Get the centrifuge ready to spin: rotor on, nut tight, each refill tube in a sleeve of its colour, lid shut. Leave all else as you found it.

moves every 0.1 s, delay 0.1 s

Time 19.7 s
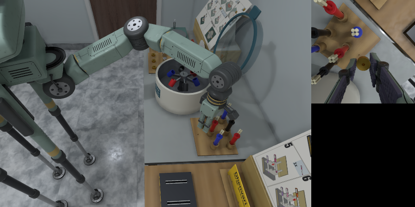C551 R550652349501600500431500428027e483596410

R492474538500485500500e485491525
R490487545500485500500e484502534
R488496549501485501500e481503536
R488501551500486501500
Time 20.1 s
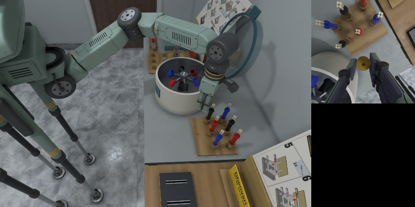C551 R546640364501600500449500414027e476593421

R488500551500487501500
R489499551500487500500
R490499550501487500500
R490499550501486501500
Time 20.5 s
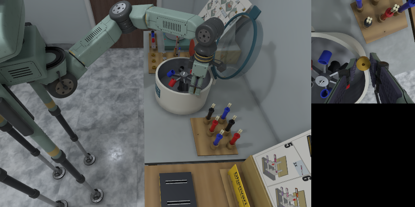C551 R541640386501600500467500405027e466592435

R489499549500486501500
R490500547500487500500
R491501544500488500500
R493502534500491500500
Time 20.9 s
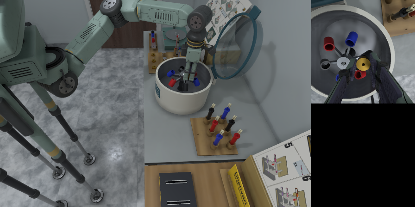C551 R536640407500600500487500401027e455592445

R495501523501494500500
R497500511501497500500
R499500503
hold
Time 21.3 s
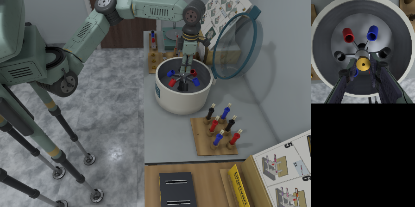C551 R534641417501600500497500400027e450592449

hold
hold
R501500501
R502501501500500501500
R503502502
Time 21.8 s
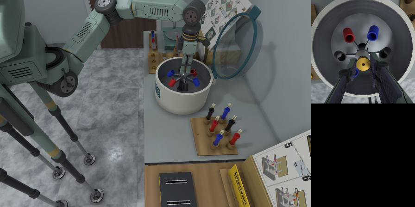C551 R534641418501600500497500400027e450592449

R503502502
R501503501499500500500
R500504500
R500504500500500500500
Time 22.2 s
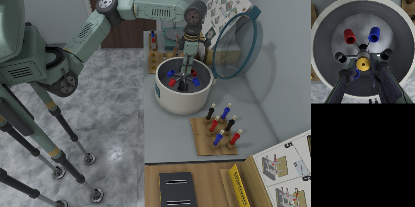C551 R535642418499600500497500400027e451593448

R500504501
R501505501
R501506501
R501506501
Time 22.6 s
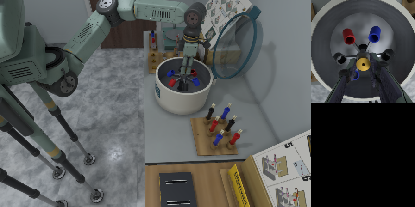C551 R535644418499600500497500400027e451594449

R501505501
R500500500500500500500
R501500501
hold
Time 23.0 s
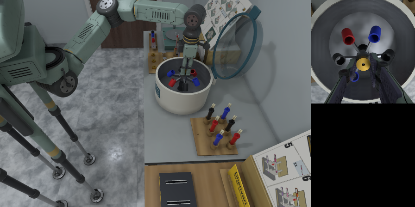C551 R535645418499600499497499400027e451594449

hold
hold
hold
R501500501500523499500
R501500501499546499500
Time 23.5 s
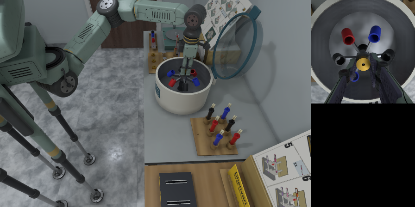C551 R535645418499600499494499400027e451594449

R501500501499555499500
R501500501499555499500
R501501501499557499500
R501501502499558499500
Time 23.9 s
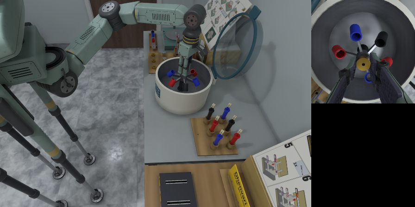C551 R535645418499600499424499435027e452599450

R501501502499556499500
R502501502500556499500
R502500502500558499500
R502500502499557499500e500497499
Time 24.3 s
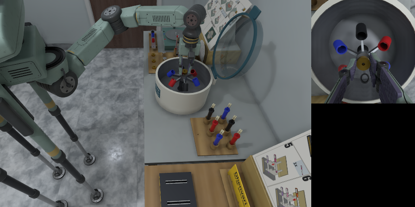C551 R534645418499600498401499513027e453604451

R502500502499557499500
R502501502500557499500
R503501502500557499500e501499499
R503500502499557498500e499494499
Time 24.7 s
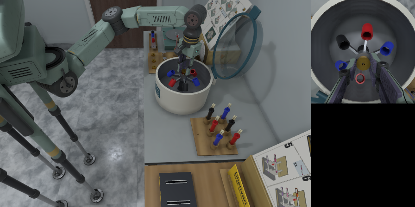C551 R534645418497600498442500581027e454605451

R503500502499558498500
R503500502499553498500
R503500502500534499500
hold
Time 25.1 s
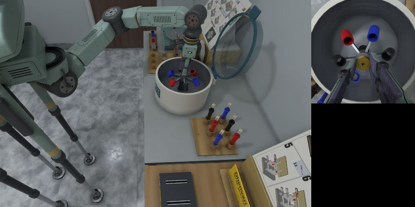C551 R534645418497600499516502599027e454605451

hold
R503500502500500498500
hold
hold
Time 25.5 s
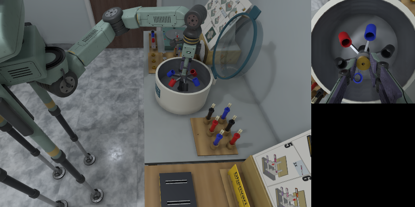C551 R534645418497600499521502598027e455605451

R500500500500500500500
hold
hold
hold
R502500501500503500515
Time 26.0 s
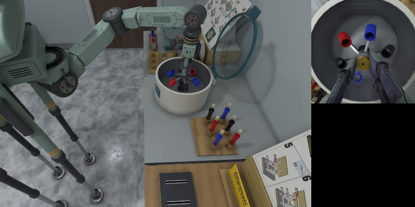C551 R534645418497600499521502598027e454605451

R503500502500501499511
R503500502500481499500
R501501500501458500500
R500500499501447501500
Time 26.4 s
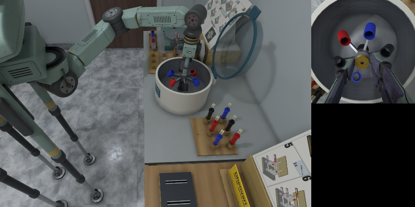C551 R535645418498600499512502599038e454605451

R500500499501445500500
R499500501501444500500
R499500501501444500500
R500500500500444500500
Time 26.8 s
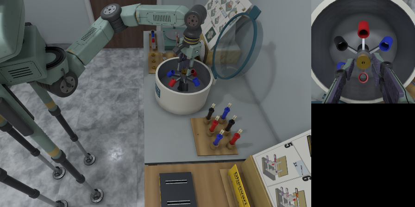C551 R535645418498600499437500578038e453601451

R500500500500444500500
R500501500500444501500
R500501500501444501500
R500500499501445500500
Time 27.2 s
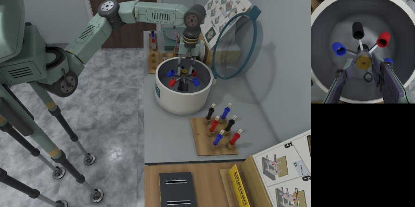C551 R535646418499600498400499505038e451597450

R500500500501444500500e498497500
R499500500501444500500
R500501500501443500500e500503501
R500500500501445500500
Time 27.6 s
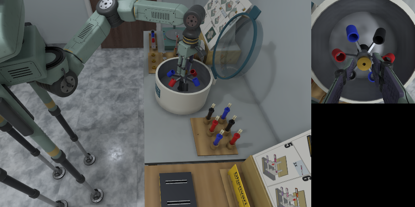C551 R535646418499600499428499430038e450594449

R500501499500444501500e500499499
R500500500500444501500e501502501
R500501500501444500500
R500501500501444500500e500500500
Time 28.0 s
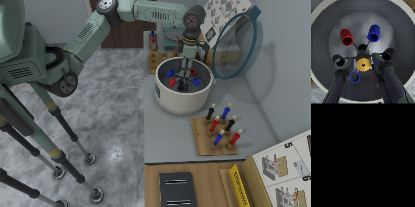C551 R535646418499600499502499400038e451594449

R499500500501445501500e501503500
R500500500501443501500
R500500500501443500500e501501500
R500500500501445500500
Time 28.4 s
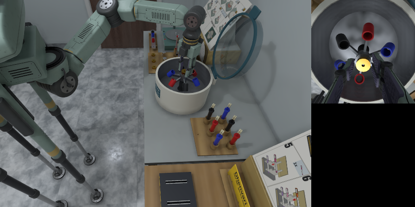C551 R534646418498600500575501434038e451594449

R500501500501444500500e500499500
R500500500501443501500e501504501
R499500500500444500500
R499501500501443500500
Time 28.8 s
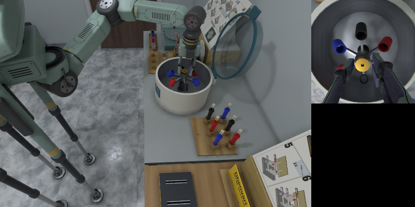C551 R534646418498600500599502510038e451594449

R499500500501448501482
R500500499500464501500
R501500500500486500500
R500500501500517500500
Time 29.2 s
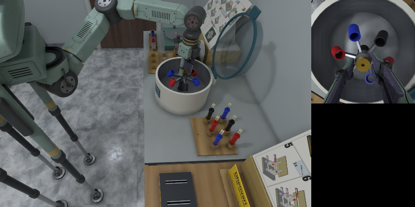C551 R534646418497600500569502573034e450590447

R501500501499543499500
R501500501499554499500
R501500501499557499500e503516506
R501500501499557499490
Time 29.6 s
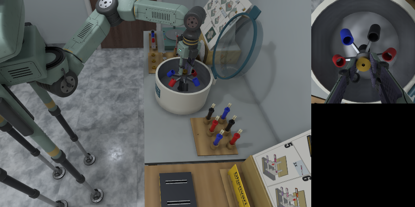C551 R534646418498600500594502533028e451593449

R501500501499558499500
R501500501499558499500
R501500501499558499500
R501500500499558499500
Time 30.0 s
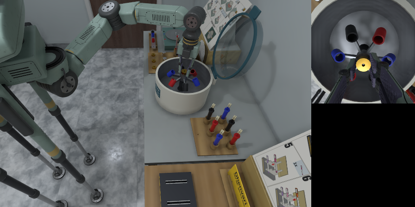C551 R534646418498600500588502452027e452599450

R501500500499557499500
R500500500499558499500
R500500500498557499500
R500500500498557500500e499502501
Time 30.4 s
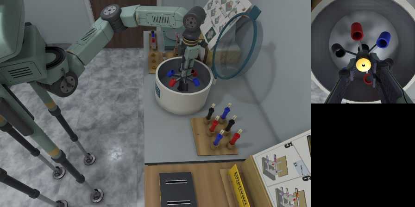C551 R534647418499600501523501403027e453603452

R500500500499555500500
R500500500499557500500
R500500500499557500500e501504501
R500500500498556500500e498495500
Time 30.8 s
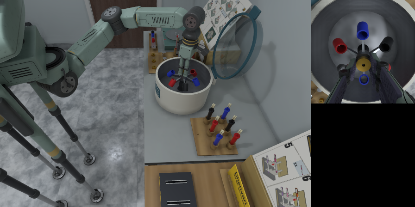C551 R534647418499600500443499418027e453605452

R500500500498557500500
R500500500499556500500
R500499500499556500500e499496499
R500499500499558499500
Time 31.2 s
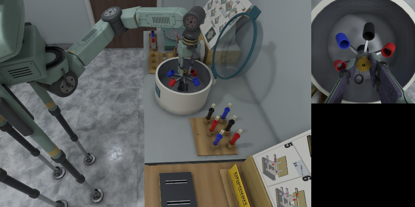C551 R534647418499600498401499486027e453606452

R500499501499556499500
R500499501499557499500e501503500
R500499501499557499500e498493499
R500499501499556499500
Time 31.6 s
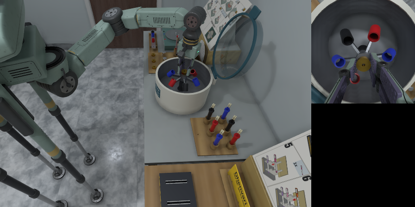C551 R534647418498600498424500565027e454606452

R500499501499558499500
R500499501499556499500
R500499502499552499500
R500499502499532499500
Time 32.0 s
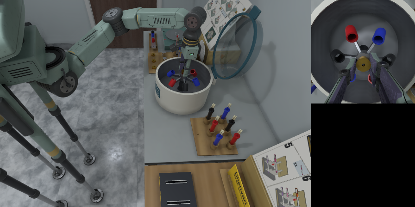C551 R534647418497600499497501600027e454606451

R500499502499512500500
R500499502500502500500
hold
R500500500500500500500
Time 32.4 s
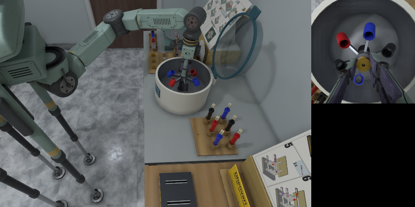C551 R534647418497600499527502596027e455608452

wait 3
R500500501500502500514
R500499502500501500511
R500499502500480500500
R500499500501457500500
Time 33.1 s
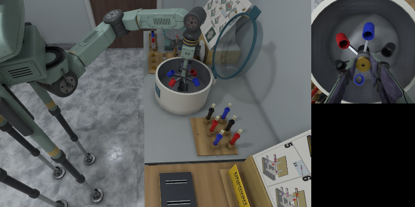C551 R534647418497600499528501596031e455608452

R500500500501446500500
R500500500501443500500
R500500500500444500500
R500500500500443501500
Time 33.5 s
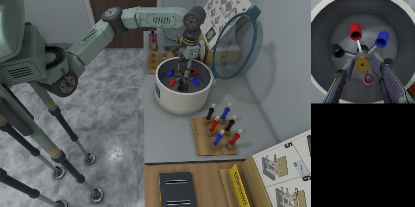C551 R534647418498600499459500591038e453605452

R500500500500443501500
R501500500501444500500
R500500500501443500500
R500500500501444501500
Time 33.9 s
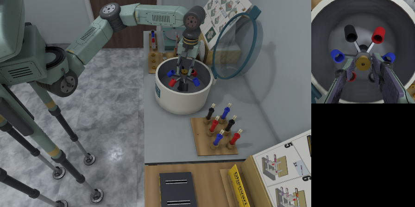C551 R534647418499600498405499530038e452601451

R500500499501444501500
R500499499501443500500
R499499500501443500500e496492499
R499499501501443500500e498497500
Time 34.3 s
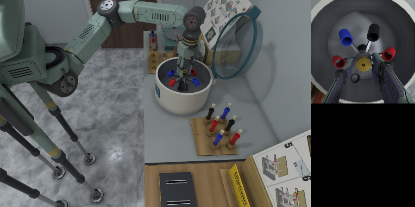C551 R534647418499600499413499450038e451595450

R501501500501444500500
R501500500501444500500e501501500
R500499500500444500500
R500500500500443500500e501503501
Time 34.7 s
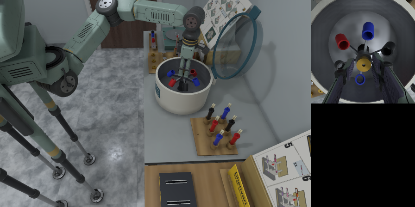C551 R534646418499600500479500402038e450594449

R500500500501443501500e502503500
R500500500501444501500
R500500500501444500500e502500499
R500500500501444500500
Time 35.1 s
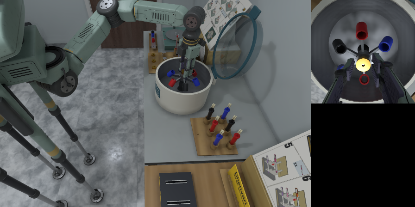C551 R534646418499600500558501419038e451594449

R500500500501442500500e500496498
R500500500501444501500e501502500
R500500499500443501500
R500500500501443500500e499495498
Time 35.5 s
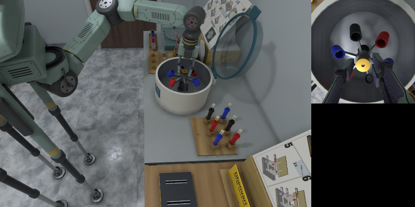C551 R534646418498600500599502488038e451594449

R500500500501443500500
R500500500501447500482
R500500500500465501500
hold
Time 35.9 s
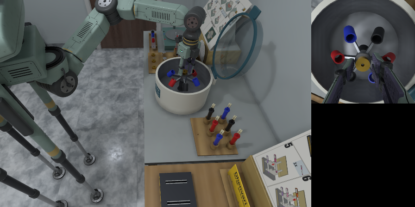C551 R534647418498600500576502564038e450590448

R500500500500517500500
R500500501500543499500
R500500501499556499500
R500500501499558500492
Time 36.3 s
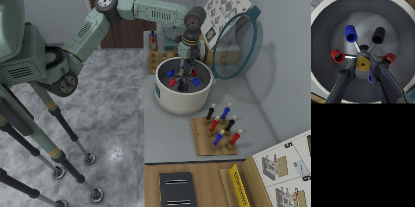C551 R534647418498600500586502551027e450591448

R500500501499556500500
R500500501499557499500
R500500501499557499500
R500501501499556500500
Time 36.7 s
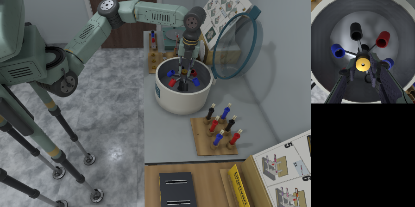C551 R534647418498600500595502470027e451597450

R500501501499556500500
R500501501499557499500
R500500501499557499500
R500500501499557500500
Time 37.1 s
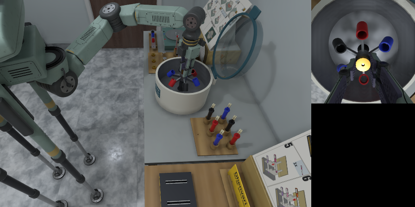C551 R534647418499600500542501409027e452601451

R500500501499558500500
R500500501499557500500e500503501
R500500501499556500500
R500500501499556500500
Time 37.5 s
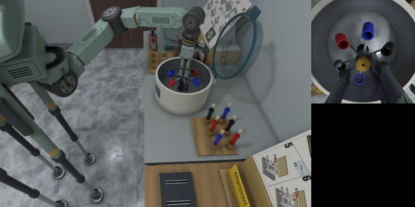C551 R534647418499600500461499408027e453605452

R500500501499557500500e501503500
R500500501499556500500e498493499
R501500501499556500500
R501500501499556500500
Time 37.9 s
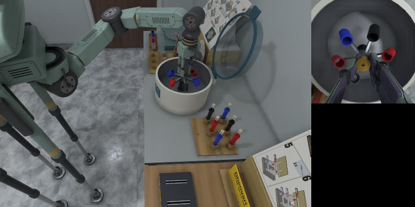C551 R534647418499600499405499468027e453605452

R501500500499557500500e501496498
R500500500499556499500
R500500501499556499500
R500500501499556499500e501502500
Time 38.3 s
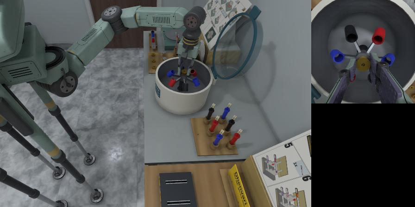C551 R534647418498600499412499548027e453605452

R500500501499558499500e498493499
R500500501499558499500
R500500501499557500500
R499500501499552500500
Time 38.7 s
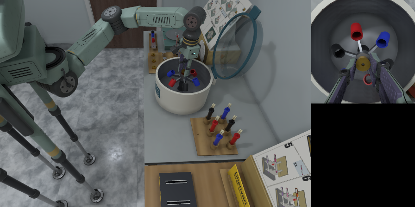C551 R534647418498600499477501597027e453605452

R499500501500534500500
R499499501500512500500
hold
R499499501500500500500
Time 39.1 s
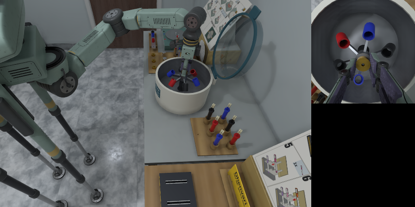C551 R534647418498600499527501596027e454607452

R500500500
hold
hold
hold
R500500500500500500500
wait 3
R500500500500500500514
R500500500500503500511
R500500500500501500500
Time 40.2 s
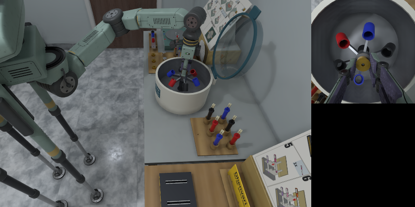C551 R534647418498600499527501596028e454607452

R500500500500480500500
R500500500501457500500
R500500500501446500500
R500499500501444500500
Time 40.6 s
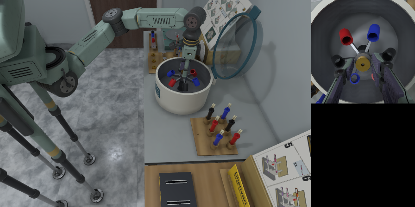C551 R534647418498600499499501600038e454606452

R500499501500443500500
R500500500500444500500
R500500500501443501500
R500500500501443501500
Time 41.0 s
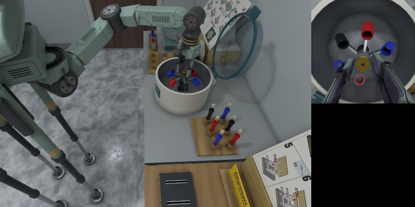C551 R534647418499600499426500567038e452602451

R500500500501444500500
R500500501500443500500
R500500500500443500500
R500500500501444500500e498492498
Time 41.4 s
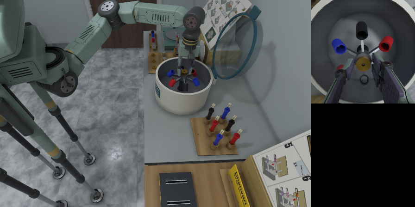C551 R534647418499600499401499489038e451597450

R500500500501444500500e499496499
R500500500501443500500
R500500500501442501500e501501500
R500499500501443501500
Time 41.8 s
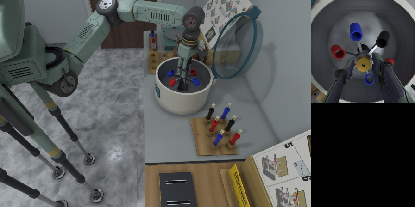C551 R534647418500600499441499420038e450594449

R500500500500443500500e499499500
R500500500501443500500e500503501
R500500500501444500500
R500501500501443500500e501499499
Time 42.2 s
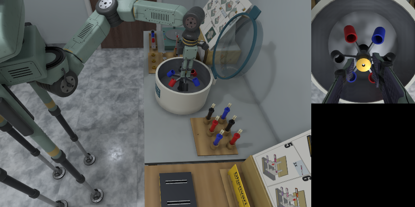C551 R534647418499600500519500402038e450595450

R499500500501444501500e501502500
R500499500500443501500
R501500500501443500500e501501500
R500500499501444500500
